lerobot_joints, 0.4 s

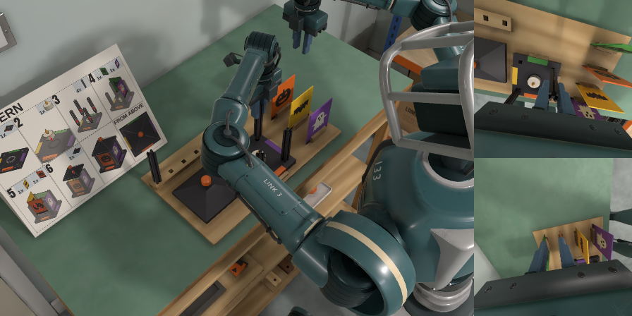R joints 100 41 -91 74 -84 98 -57, 554 -276 191, 0 0 -100, -100 1 0, 22. L joints 97 0 -93 64 -83 90 -116, 506 -56 140, 1 0 -100, -1 -100 0, 16. Torso joints 355. Base. Camera -59 594 1050, 43 -44 -79, -72 -70 -1
{"right_j1.pos": 100.4, "right_j2.pos": 41.4, "right_j3.pos": -90.6, "right_j4.pos": 73.5, "right_j5.pos": -84.4, "right_j6.pos": 98.0, "right_j7.pos": -57.1, "right_grip.pos": 20, "left_j1.pos": 96.9, "left_j2.pos": -0.3, "left_j3.pos": -93.3, "left_j4.pos": 64.4, "left_j5.pos": -82.6, "left_j6.pos": 89.5, "left_j7.pos": -116.0, "left_grip.pos": 14, "t1.pos": 355.1, "forward.pos": 0.0, "left.pos": 0.0, "turn_left.pos": 0.0}

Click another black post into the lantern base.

{"right_j1.pos": 100.4, "right_j2.pos": 41.4, "right_j3.pos": -90.5, "right_j4.pos": 73.5, "right_j5.pos": -84.4, "right_j6.pos": 98.0, "right_j7.pos": -57.1, "right_grip.pos": 20, "left_j1.pos": 96.4, "left_j2.pos": -0.3, "left_j3.pos": -93.6, "left_j4.pos": 64.4, "left_j5.pos": -82.9, "left_j6.pos": 89.1, "left_j7.pos": -116.0, "left_grip.pos": 0, "t1.pos": 355.1, "forward.pos": -0.1, "left.pos": 0.1, "turn_left.pos": 0.0}
